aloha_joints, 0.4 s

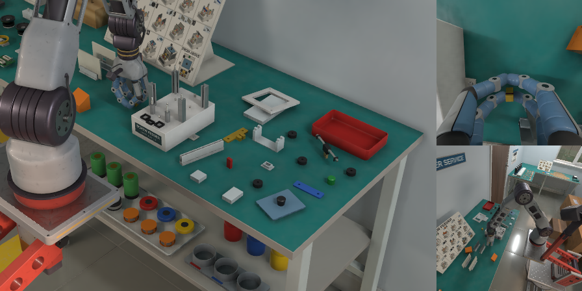R joints -23 36 120 0 24 -77, 733 184 26, 0 0 -100, -17 99 0, 0, tips 18 -7 142, 18 3 140, -18 12 144, -18 -11 144. Torso joints 355. Base. Camera -389 -1053 1100, 62 51 -59, 64 -76 2
[-0.404, 0.627, 2.100, -0.004, 0.411, -1.336, 0.00, 0.018, -0.007, 0.142, 0.018, 0.003, 0.140, -0.018, 0.012, 0.144, -0.018, -0.011, 0.144, 0.355, 0.000, 0.000, 0.000]

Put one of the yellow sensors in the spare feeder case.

[-0.401, 0.521, 2.149, -0.003, 0.467, -1.311, 0.00, 0.018, 0.013, 0.130, 0.018, -0.023, 0.122, -0.018, -0.024, 0.120, -0.018, 0.025, 0.120, 0.355, 0.000, 0.000, 0.000]
